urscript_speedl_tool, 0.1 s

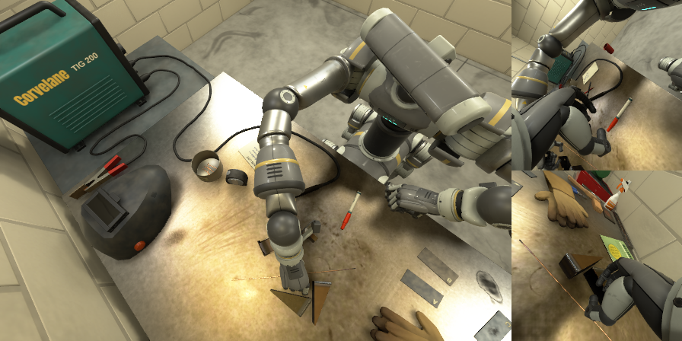R 50 679 3, 0 100 0, 25 0 -97, 9, tips 14 24 90, 15 55 91, 5 37 63, -8 34 55, -18 33 50. L 303 591 158, -12 98 -13, 74 1 -67, 18, tips 14 -18 90, 14 -61 92, 5 -37 62, -8 -33 55, -18 -33 50. Camera 745, -8 90 42, 100 9 0

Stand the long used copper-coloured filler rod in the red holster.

speedl(in_tool([0.002, 0.003, 0.028, 0.00, 0.00, 0.00]), a=5) # right
rq_move(225) # right
set_thumb([0.000, 0.000, 0.000]) # right
set_index([0.000, 0.000, 0.000]) # right
set_middle([0.000, 0.000, 0.000]) # right
set_ring([0.000, 0.000, 0.000]) # right
set_little([0.000, 0.000, 0.000]) # right
speedl(in_tool([0.006, 0.007, -0.003, 0.00, 0.00, 0.00]), a=5) # left
rq_move(197) # left
set_thumb([0.000, 0.000, 0.000]) # left
set_index([0.000, 0.000, 0.000]) # left
set_middle([0.000, 0.000, 0.000]) # left
set_ring([0.000, 0.000, 0.000]) # left
set_little([0.000, 0.000, 0.000]) # left
